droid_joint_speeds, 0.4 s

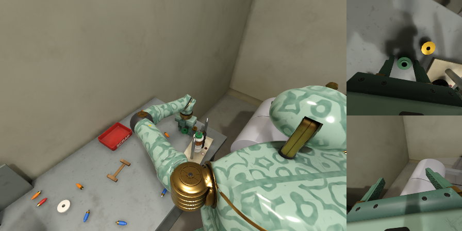R joints 26 4 13 144 148 106 145, 520 -341 1007, 92 -20 -34, -21 -98 2, 110. L joints 97 31 -100 86 -121 92 -9, 559 168 814, 0 0 -100, -60 -80 0, 51. Torso joints 242. Base. Camera -115 312 1594, 72 -8 -69, -11 -99 1

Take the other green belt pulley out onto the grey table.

[0.00, 0.00, 0.00, 0.00, 0.00, 0.00, 0.00, 0.00, 0.40, 0.08, 0.06, 0.21, 0.14, 0.37, -0.08, 0.54, 0.000, 0.000, 0.000, 0.000]
